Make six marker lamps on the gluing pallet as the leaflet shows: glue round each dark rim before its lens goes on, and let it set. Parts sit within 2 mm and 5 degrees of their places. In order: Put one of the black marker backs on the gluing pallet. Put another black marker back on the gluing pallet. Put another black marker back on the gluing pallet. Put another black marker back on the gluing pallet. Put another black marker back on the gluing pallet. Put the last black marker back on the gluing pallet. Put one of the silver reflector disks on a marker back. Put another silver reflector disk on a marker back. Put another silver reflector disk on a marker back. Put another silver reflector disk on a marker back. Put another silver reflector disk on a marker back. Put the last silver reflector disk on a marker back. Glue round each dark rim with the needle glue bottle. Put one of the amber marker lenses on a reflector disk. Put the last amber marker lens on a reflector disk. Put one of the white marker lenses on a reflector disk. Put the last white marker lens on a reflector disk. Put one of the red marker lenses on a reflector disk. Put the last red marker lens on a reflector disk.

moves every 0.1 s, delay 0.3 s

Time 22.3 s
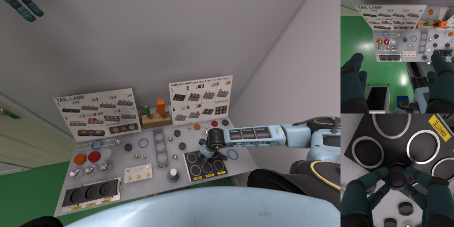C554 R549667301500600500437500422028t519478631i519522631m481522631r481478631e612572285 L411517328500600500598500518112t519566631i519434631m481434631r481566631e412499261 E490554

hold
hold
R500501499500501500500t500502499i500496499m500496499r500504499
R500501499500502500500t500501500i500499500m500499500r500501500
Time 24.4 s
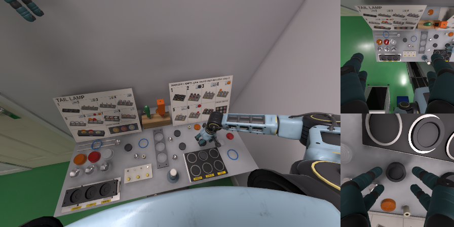C554 R553666322500600500407500463050t519467631i519533631m481533631r481467631e610573288 L411517328500600500598500518112t519566631i519434631m481434631r481566631e412499260 E490554

hold
R500506499t500505500i500495500m500495500r500505500
R500513499e495503505
R501518499t500505500i500495500m500495500r500505500
R500518500t500505500i500494500m500495500r500505500
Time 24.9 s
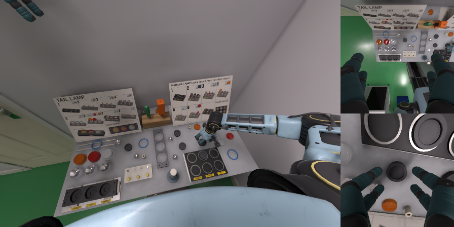C554 R553667323500600500407500464050t519467631i519533631m481533631r481467631e609573288 L411517328500600500598500518112t519566631i519434631m481434631r481566631e412499261 E490554

R500515499t500505500i500494500m500495500r500505500
R500511499t500505500i500494500m500495500r500505500
R500507499t500505500i500494500m500495500r500505500
Rt500505500i500494500m500495500r500505500
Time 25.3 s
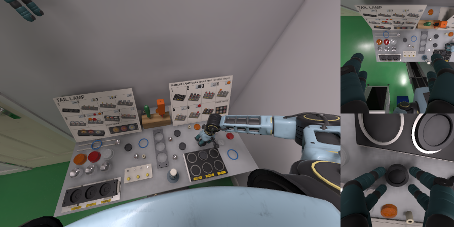C554 R553672323500600500407500464038t519473631i519527631m481527631r481472631e608574289 L411517328500600500598500518112t519566631i519434631m481434631r481566631e412499261 E490554

Rt499500500i500499500m500498500r500505500
Rt500502499i500495499m500496499r500504499
Rt500504499i500494498m500494498r500505498
Rm500495498
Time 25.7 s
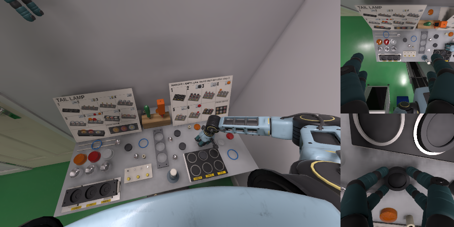C554 R553674323500600500407500464029t519478631i519522632m481523631r481477631e607576290 L411517328500600500598500518112t519566631i519434631m481434631r481566631e412499261 E490554

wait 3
R500498499
R501487498500501500500
R503475495500502500500
R510463484500505500500
R518460471500508500500
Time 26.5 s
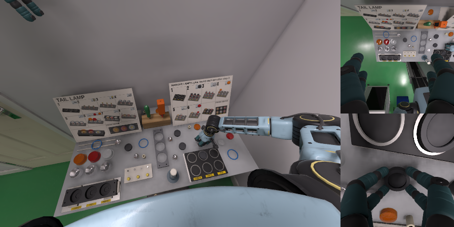C554 R553674323500600500407500464028t519478631i519522631m481523631r481477631e607576290 L411517328500600500598500518112t519566631i519434631m481434631r481566631e412499261 E490554

R527469457500510500500
R532483449500512500500
R528500455500511500500
R521511466499509500500
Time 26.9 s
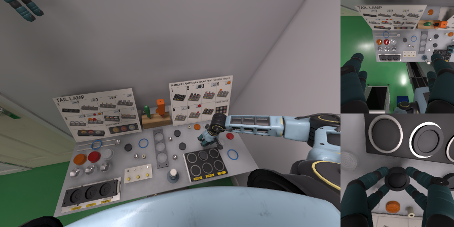C554 R556664318500600500405500469028t519478631i519522631m481523631r481477631e612571286 L411517328500600500598500518112t519566631i519434631m481434631r481566631e412499260 E490554

R512512480
hold
hold
hold
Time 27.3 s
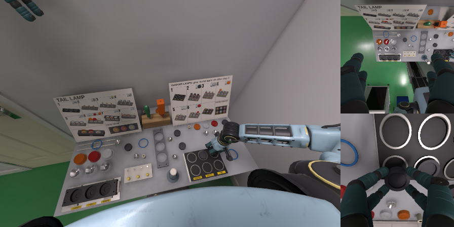C554 R564663306500600501402500479028t519478631i519522631m481523631r481477631e619565276 L410517328500600500598500518112t519566631i519434631m481434631r481566631e412499261 E490554

hold
hold
R500503498
R500507498
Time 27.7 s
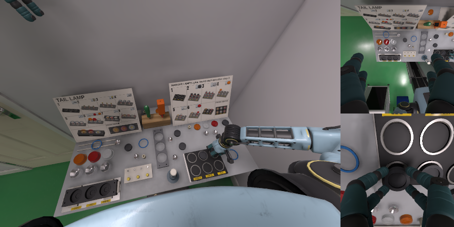C554 R565665304500600500402500481028t519478631i519522631m481523631r481477631e620564274 L411517328500600500598500518112t519566631i519434631m481434631r481566631e412499261 E490554

R500509498
R500509499
R500507499
R500506499
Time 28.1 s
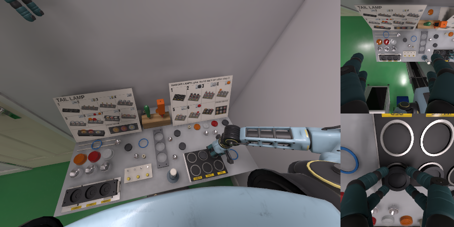C554 R565666304500600500402500481028t519478631i519522631m481523631r481477631e620565275 L410517328500600500598500518112t519566631i519434631m481434631r481566631e412499261 E490554

hold
hold
hold
hold
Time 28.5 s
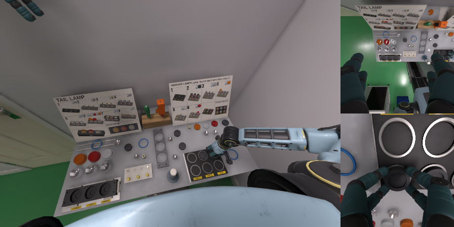C554 R565668304500600500402500481028t519478631i519522631m481523631r481477631e619566276 L411517328500600500598500518112t519566631i519434631m481434631r481566631e412499261 E490554

R500501499500499500500t500502500i500497500m500498500r500502500
R500500499500498500500t500499500i500499500m500499500r500500501
R500500499500497500500t500498500i500502500m500502500r500498500
R500500499500496500500t500496500i500504500m500504500r500495500
R500498499500496500500t500489500i500511500m500511500r500489500
R499494499500496500500r500490500
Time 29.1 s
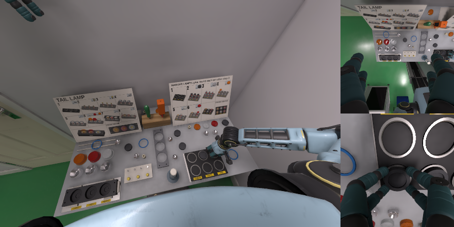C554 R565668304500600500402500480029t519478631i519523632m481523631r481477631e619566276 L410517328500600500598500518112t519566631i519434631m481434631r481566631e412499261 E490554

R495486500t500493499m500506500r500494500
R487480502500497500500i500503499
R471478506500497500500
R455481511500496500500e483513527
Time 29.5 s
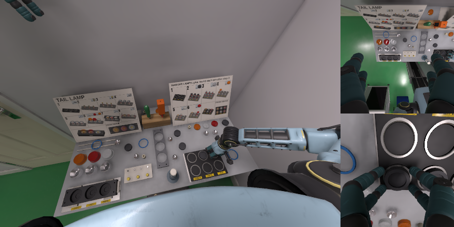C554 R565668304500600500403500476045t519469632i519530632m481531631r481469631e619566275 L411517328500600500598500518112t519566631i519434631m481434631r481566631e412499261 E490554

R442487515500496500500
R436493517500496500500
R433497518501496500500
R432500517501496500500
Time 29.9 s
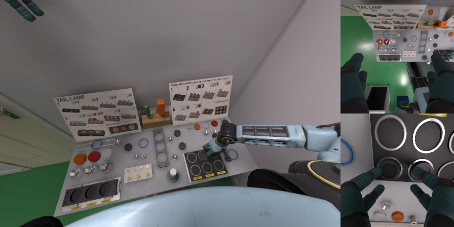C554 R559662305500600500404500473050t519466631i519533631m481533631r481467631e618567278 L410517328500600500598500518112t519566631i519434631m481434631r481566631e412499261 E490554

R433504516501496500500
R437509515500496500500e447524534
R449514512500496500500
R463517508
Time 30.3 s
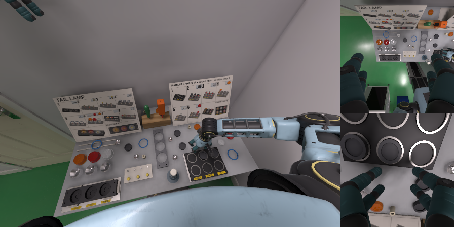C554 R539661311500600500405500469051t519466631i519533631m481533631r481467631e606575291 L411517328500600500598500518112t519566631i519434631m481434631r481566631e412499261 E490554

R479513505501498501500
R490508501
hold
hold
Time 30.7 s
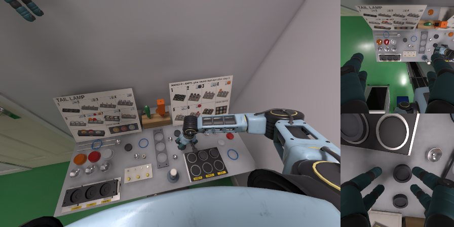C554 R522665315501600499406501465051t519466631i519533631m481533631r481467631e592582300 L411517328500600500598500518112t519566631i519434631m481434631r481566631e412499261 E490554

R500500499
hold
R500501500t500505500i500495500m500495500r500505500
R500506500
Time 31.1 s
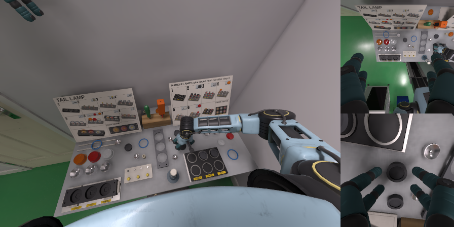C554 R520667316500600500407500464051t519466631i519533631m481533631r481467631e589584300 L411517328500600500598500518112t519566631i519434631m481434631r481566631e412499261 E490554

R501512499m500495500
R501517499t500504500i500495500m500495500r500505500
R501518499t500504500i500495500m500495500r500505500
R501515499t500504500m500495500r500505500
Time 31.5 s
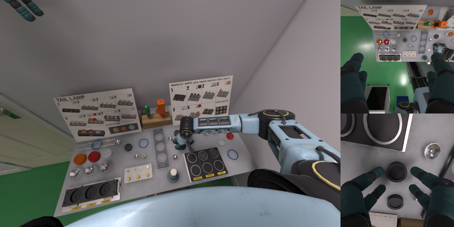C554 R520668316500600500407500464043t519470631i519530631m481529631r481471631e589584300 L411517328500600500598500518112t519566631i519434631m481434631r481566631e412499261 E490554

R501511499t500504500i500495500m500495500r500505500
R500507499t500504500i500496500m500495500r500505500
Rt500504500i500496500m500495500r500505500
Rt500499500i500499500m500499500r500501500
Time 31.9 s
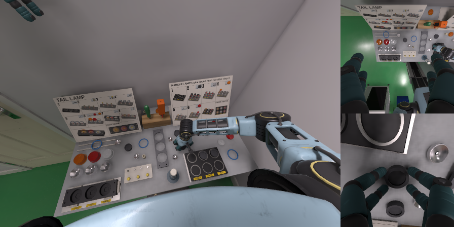C554 R520673316500600500407500464034t519475631i519525631m481524631r481476631e588586300 L411517328500600500598500518112t519566631i519434631m481434631r481566631e412499261 E490554

Rt500502500i500495499m500495499r500504499
hold
Ri500496499
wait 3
R501498499
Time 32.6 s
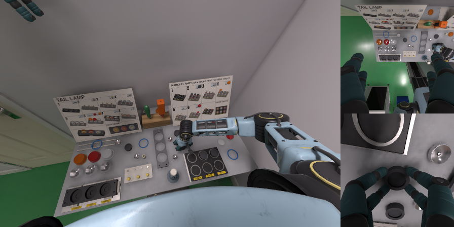C554 R520674316500600500407500464030t519476631i519522631m481521631r481478631e587587300 L411517328500600500598500518112t519566631i519434631m481434631r481566631e412499261 E490554

R502488498
R505476495500499500500
R515465485500497500500
R526462473500495500500
R538467461500494500500e542475483
R545475454500493499500
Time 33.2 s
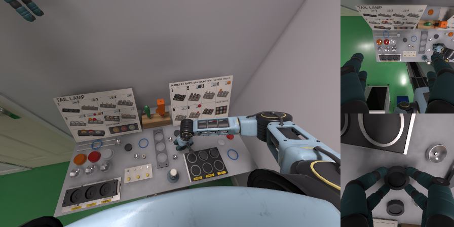C554 R520670315500600500407500464030t519476631i519522631m481521631r481478631e589586299 L411517328500600500598500518112t519566631i519434631m481434631r481566631e412499261 E490554

R550485449499493499500
R551492448499493499500
R551499448499493500500
R549505450499493500500
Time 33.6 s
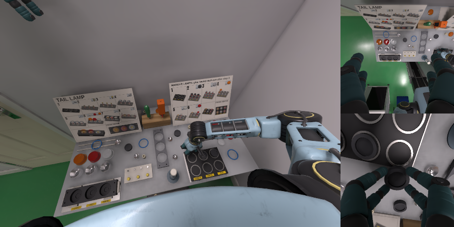C554 R531660305500600501409500458030t519476631i519522631m481521631r481478631e600579295 L411517328500600500598500518112t519566631i519434631m481434631r481566631e412499261 E490554

R539512459499494500500
R528516470
R515514483500497499500
R507509491
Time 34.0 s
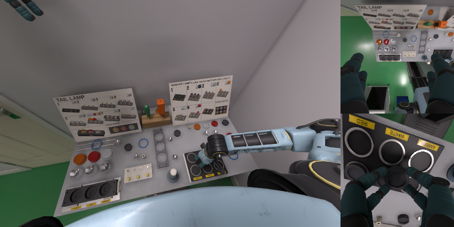C554 R546660290500600501413500451030t519476631i519522631m481521631r481478631e613572283 L411517328500600500598500518112t519566631i519434631m481434631r481566631e412499261 E490554

hold
hold
hold
hold
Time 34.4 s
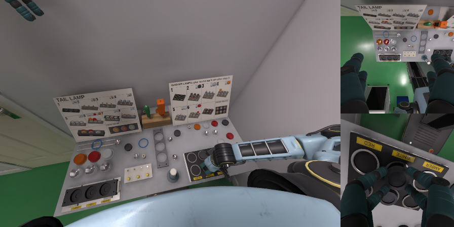C554 R552664284500600500414500448030t519476631i519522631m481521631r481478631e617570278 L410517329500600500598500518112t519566631i519434631m481434631r481566631e412499261 E490554

hold
hold
R499500500
hold
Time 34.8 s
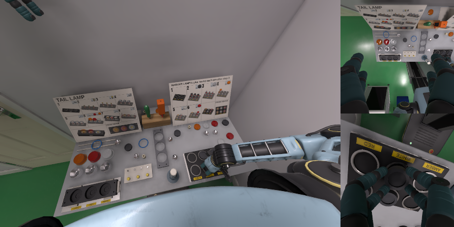C554 R552665284500600500414501448030t519476631i519522631m481521631r481478631e617570278 L411517328500600500598500518112t519566631i519434631m481434631r481566631e412499261 E490554

hold
hold
hold
R500503499
R500507500
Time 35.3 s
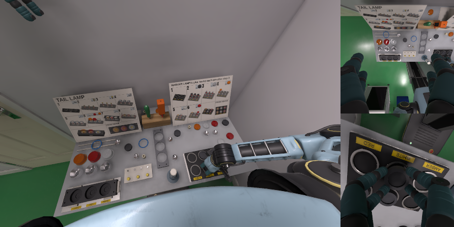C554 R552665284500600500414501448030t519476631i519522631m481521631r481478631e617571278 L411517328500600500598500518112t519566631i519434631m481434631r481566631e412499261 E490554

R499509500
R499509500
R500507499
R500506499
hold
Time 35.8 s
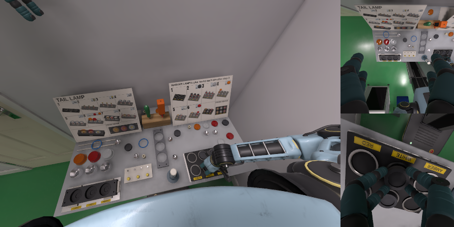C554 R552667284500600500414501448030t519476631i519522631m481521631r481478631e616571278 L410517328500600500598500518112t519566631i519434631m481434631r481566631e412499261 E490554

hold
hold
hold
hold
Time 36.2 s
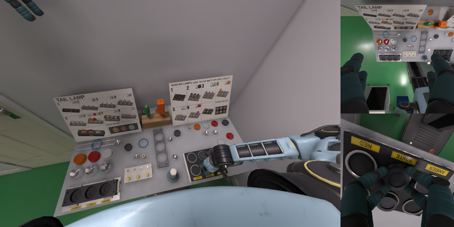C554 R551668284500600500414500448030t519476631i519522631m481521631r481478631e616573279 L410517328500600500598500518112t519566631i519434631m481434631r481566631e412499261 E490554

hold
R500500499500499500500t500502500i500499500m500499500r500502500
R500500499500498500500t500499500i500499500m500499500r500499500
R500500499500497500500t500498500i500502500m500502500r500498500
R500499499500496501500t500495500i500504500m500504500r500496500
R500498499500496501500t500490500i500511500m500512500r500489500
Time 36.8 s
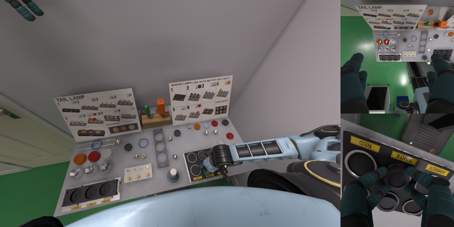C554 R552668284500600500414501448030t519476631i519522631m481521631r481478631e616573279 L411517328500600500598500518112t519566631i519434631m481434631r481566631e412499261 E490554

R499494500500496500500t500492500i500511500m500512500
R495486505500497500500t500495500i500507500m500508500r500493500
R490479513500497500500
R479477528e490499518
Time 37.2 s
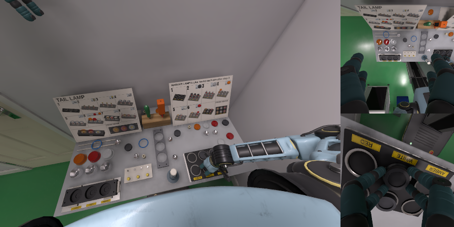C554 R552668284500600500416500445039t519471631i519526631m481525631r481474631e616572279 L411517328500600500598500518112t519566631i519434631m481434631r481566631e412499261 E490554

R468480543500497500500e479505531
R460486554500497500500e469510540
R455490560500496500500
R454494562
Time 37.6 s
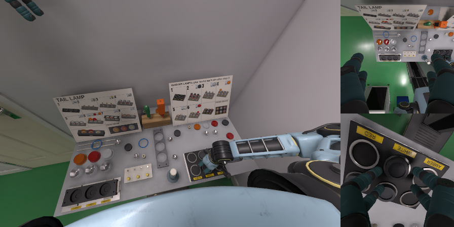C554 R549663288500600500418500442050t519467631i519533631m481533631r481467631e615571280 L411517328500600500598500518112t519566631i519434631m481434631r481566631e412499261 E490554

R453497562500497500500
R453499562501497500500
R453502562501496501500
R454506561501496501500e446509530
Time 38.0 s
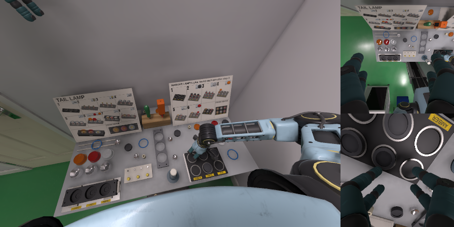C554 R537660305500600500420500440050t519467631i519533631m481533631r481467631e606575292 L411517328500600500598500518112t519566631i519434631m481434631r481566631e412499261 E490554

R457510559
R464515549501497500500
R474518536
R485515520
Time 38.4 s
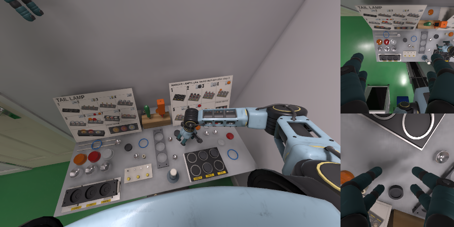C554 R523661324500600499423500437050t519467631i519533631m481533631r481467631e591579302 L411517328500600500598500518112t519566631i519434631m481434631r481566631e412499261 E490554

hold
hold
R501501500
hold
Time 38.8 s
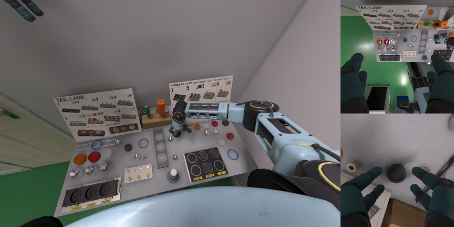C554 R513666337501600499424500435050t519467631i519533631m481533631r481467631e577582307 L411517328500600500598500518112t519566631i519434631m481434631r481566631e412499260 E490554

hold
hold
hold
hold
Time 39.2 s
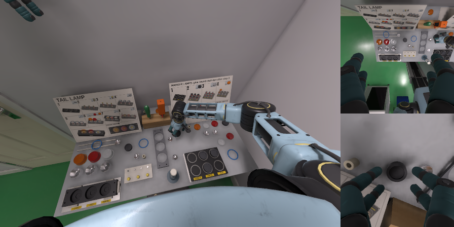C554 R512667338500600500424500435050t519467631i519533631m481533631r481467631e576582307 L411517328500600500598500518112t519566631i519434631m481434631r481566631e412499260 E490554

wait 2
R501506499t499505500i500495500m500495500r500505500
R501513499500499501500
R501518499t500505500m500494500r500505500
R501519499t500506500i500495500m500494500r500505500
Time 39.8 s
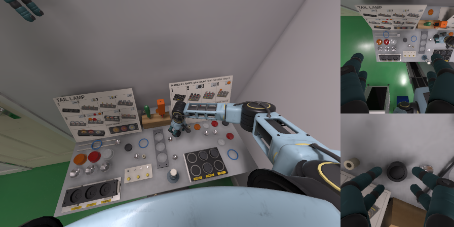C554 R512667338500600500424500435050t519467631i519533631m481533631r481467631e576582307 L411517328500600500598500518112t519566631i519434631m481434631r481566631e412499260 E490554

R501515499t500506500i500495500m500494500r500505500
R500511499t500506500i500495500m500494500r500505500
R500506499t500506500i500495500m500494500r500506500
Rt500506500i500495500m500494500r500505500
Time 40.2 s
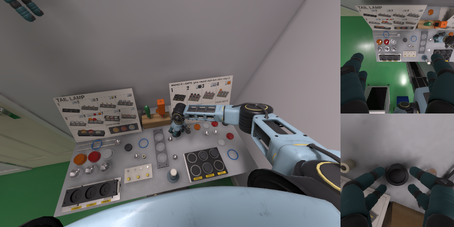C554 R513671338500600500425500434040t519472631i519528631m481527632r481472631e575584307 L411517328500600500598500518112t519566631i519434631m481434631r481566631e412499260 E490554

Rt500500499i500498500m500499500r500505500
Rt500503499i500497499m500495498r500504499
Rt500504498i500495498m500493497r500505498
Rt500505499m500493498
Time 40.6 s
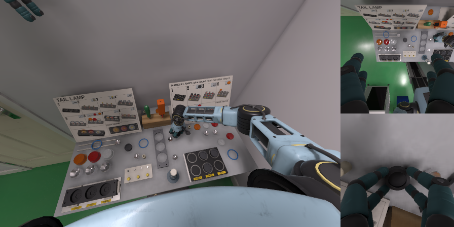C554 R512674339500600500425500434030t519478632i519523631m481522632r481478632e574585306 L411517328500600500598500518112t519566631i519434631m481434631r481566631e412499261 E490554

hold
Ri500496499
hold
R501499499
R502489497500498500500
R504478492500495500500
R510469479500488500500
R517468464500482500500
R524474450500477500500
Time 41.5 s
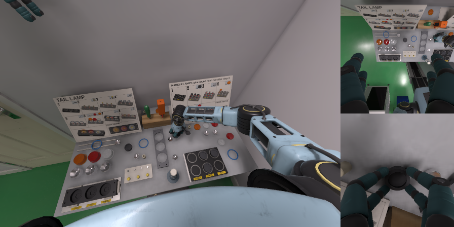C554 R513674338500600500425500434029t519478631i519523631m481522631r481478631e574585306 L411517328500600500598500518112t519566631i519434631m481434631r481566631e412499260 E490554

R529481441500474500500
R531488437499473499500e539487485
R531493435499472499500e536488484
R530498435499472499500e532490483
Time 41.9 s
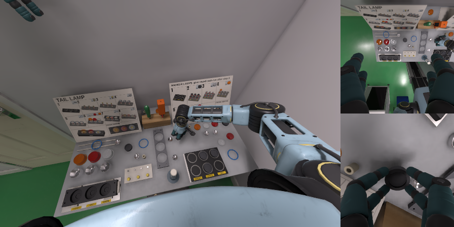C554 R516665330499600501436500423029t519478631i519523631m481522631r481478631e584581305 L411517328500600500598500518112t519566631i519434631m481434631r481566631e412499260 E490554

R529501438499473500500
R524506449499476500500
R517509462499481500500
R510509477499487500500
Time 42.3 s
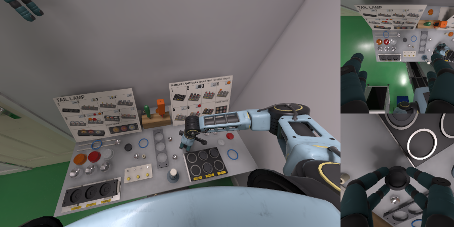C554 R525662312500600501461501408029t519478631i519523631m481522631r481478631e595577300 L411517328500600500598500518112t519566631i519434631m481434631r481566631e412499261 E490554

hold
hold
hold
hold
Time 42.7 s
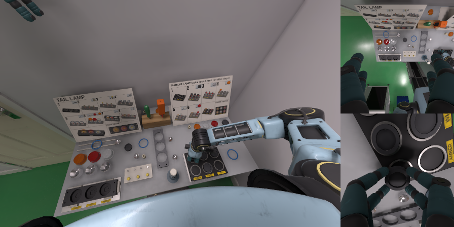C554 R532664299499600501482500402029t519478631i519523631m481522631r481478631e601576296 L411517328500600500598500518112t519566631i519434631m481434631r481566631e412499261 E490554

hold
R500503499
R499507499
R499509499
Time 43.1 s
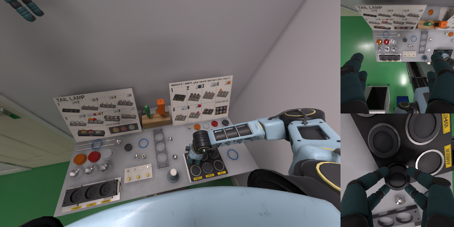C554 R532665297500600500485500401029t519478631i519523631m481522631r481478631e601576295 L411517328500600500598500518112t519566631i519434631m481434631r481566631e412499261 E490554

R499509499
R500507499
R500506499
hold
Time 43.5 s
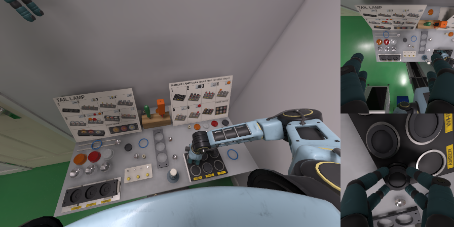C554 R532667297500600500485500401029t519478631i519523631m481522631r481478631e601577296 L411517328500600500598500518112t519566631i519434631m481434631r481566631e412499261 E490554

hold
hold
R500500499500501499500t500503499i500496499m500495499r500503499
R500500499500502499500t500501500i500499500m500498500r500501500
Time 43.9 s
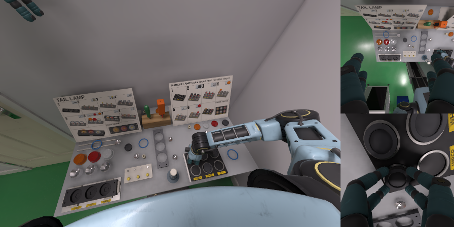C554 R532669297500600500485500401029t519478631i519523631m481522631r481478631e600578296 L411517328500600500598500518112t519566631i519434631m481434631r481566631e412499261 E490554

R500500499500503500500t500499500i500501500m500501500r500499500
R500499499500504500500t500497500i500503500m500503500r500497500
R500498499500504500500t500495500i500505500m500505500r500495500
R501494500500505500500t500489500i500512500m500512500r500489500
R504486502500506500500i500508500m500510500r500491500
